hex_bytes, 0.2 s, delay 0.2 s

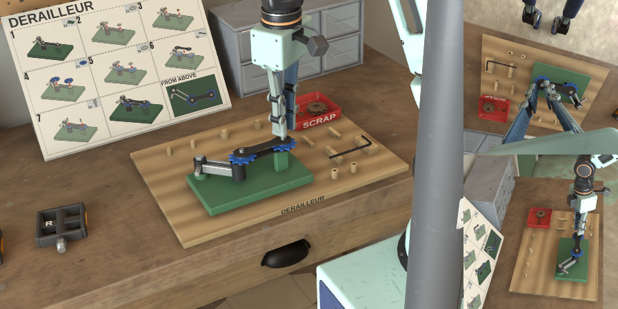R 41 549 959, -2 100 2, -59 0 -80, 17. Base. Camera 1555, -5 53 84, 100 9 0

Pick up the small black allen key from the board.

8C27507F779D619620D73800800800
